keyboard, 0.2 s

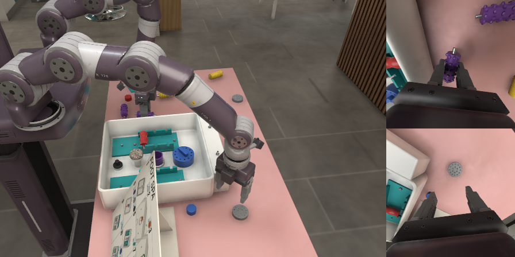R 113 723 559, 0 100 0, 79 0 -61, 70. L -193 799 1002, -1 99 -11, 13 11 99, 31. Base. Camera 1637, 0 66 75, 100 0 0

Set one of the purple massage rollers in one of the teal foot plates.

L> d4 r35 s4 i1 e1 x5
